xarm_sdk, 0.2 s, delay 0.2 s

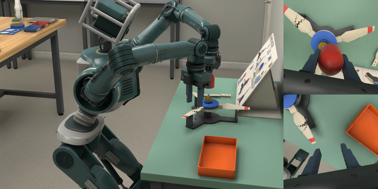R 427 -190 151, 0 -1 -100, 76 -65 0, 48. L 457 18 156, 0 -1 -100, 0 100 -1, 49. Base. Camera 613 -1713 791, -23 90 -37, 97 24 -1
right.set_servo_cartesian([426.8, -190.2, 151.4, 179.7, 0.3, 49.4])
right.set_gripper_position(369)
left.set_servo_cartesian([457.4, 18.0, 155.7, -179.3, 0.2, -179.9])
left.set_gripper_position(380)
base.move(0.0, 0.0, 0.0)

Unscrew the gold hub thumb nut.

right.set_servo_cartesian([436.8, -134.7, 145.0, 179.7, 0.1, 5.0])
left.set_servo_cartesian([437.3, 116.3, 148.1, -179.3, 0.0, -179.9])
left.set_gripper_position(307)
base.move(-0.2, 0.1, 0.0)
